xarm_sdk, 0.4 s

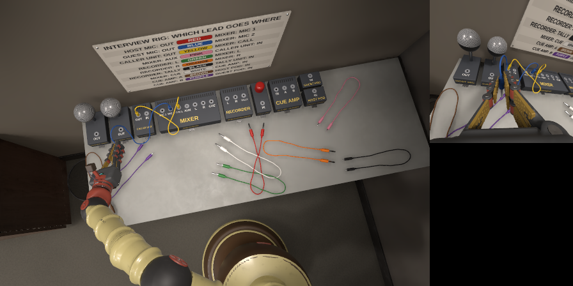R 507 621 173, 83 8 -55, 29 -91 30, 12. Base. Camera 327 219 1294, 21 3 -98, 11 -99 -1
arm.set_servo_cartesian([507.3, 620.7, 172.7, 151.5, -51.1, 40.4])
arm.set_gripper_position(80)
base.move(0.0, 0.0, 0.0)

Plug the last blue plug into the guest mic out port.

arm.set_servo_cartesian([550.7, 640.9, 160.3, 150.0, -69.4, 41.9])
arm.set_gripper_position(2)
base.move(0.0, 0.1, 0.0)
